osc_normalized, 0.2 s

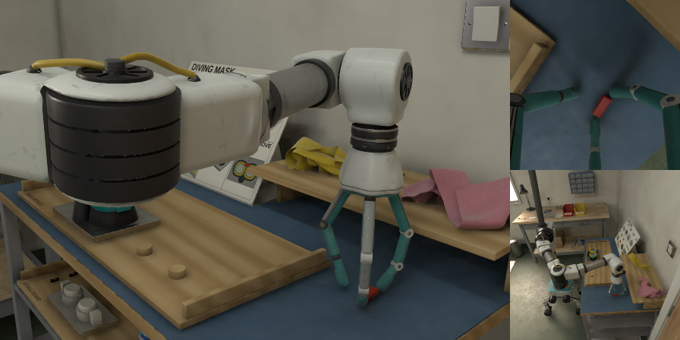R 626 -504 16, 0 0 -100, 17 -99 0, 47, tips 0 -30 200, 26 15 199, -26 15 200. Base. Camera 89 -921 380, 60 75 -28, 78 -63 1

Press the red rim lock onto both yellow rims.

[0.001, -0.001, -0.004, 0.000, 0.000, 0.000, 0.47, 0.000, 0.000, 0.000, 0.000, 0.000, 0.000, 0.000, 0.000, 0.000, 0.000, 0.000, 0.000]
